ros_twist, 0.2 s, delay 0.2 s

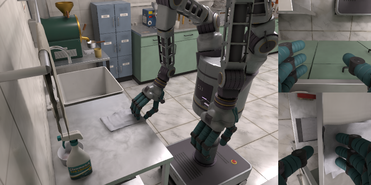R 568 -112 867, 53 0 -85, 85 0 53, 56, tips 0 -43 232, 37 40 234, 0 40 235, -37 42 235. L 447 403 1007, 0 0 -100, -100 -1 0, 96, tips 0 63 232, 37 -61 235, 0 -61 235, -37 -61 235. Camera 1034 856 1695, -36 -78 -52, -91 42 0

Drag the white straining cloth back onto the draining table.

right_twist: {linear: {x: -0.011, y: 0.003, z: -0.002}, angular: {x: 0.00, y: -0.18, z: 0.00}}
right_gripper: {position: 0.043}
right_thumb: {thumb_x: 0.000, thumb_y: 0.011, thumb_z: 0.000}
right_index: {index_x: 0.000, index_y: -0.012, index_z: 0.000}
right_middle: {middle_x: 0.000, middle_y: -0.007, middle_z: 0.000}
right_ring: {ring_x: 0.000, ring_y: -0.007, ring_z: 0.000}
left_twist: {linear: {x: 0.000, y: 0.000, z: 0.000}, angular: {x: 0.00, y: 0.00, z: 0.00}}
left_gripper: {position: 0.096}
left_thumb: {thumb_x: 0.000, thumb_y: 0.000, thumb_z: 0.000}
left_index: {index_x: 0.000, index_y: 0.000, index_z: 0.000}
left_middle: {middle_x: 0.000, middle_y: 0.000, middle_z: 0.000}
left_ring: {ring_x: 0.000, ring_y: 0.000, ring_z: 0.000}
